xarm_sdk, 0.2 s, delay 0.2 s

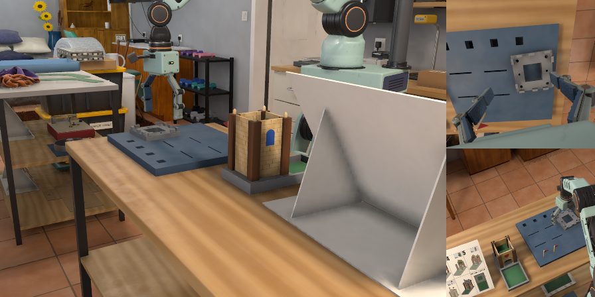R 509 -308 908, 0 0 -100, -9 -100 0, 134. Base. Camera 1335 655 1183, -72 -63 -29, -66 75 1
arm.set_servo_cartesian([508.7, -308.1, 908.1, -179.8, 0.2, -5.2])
arm.set_gripper_position(826)
base.move(0.0, 0.0, 0.0)

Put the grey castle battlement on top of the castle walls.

arm.set_servo_cartesian([505.5, -345.4, 878.4, -180.1, -0.2, -12.2])
base.move(-0.1, -0.2, 0.0)
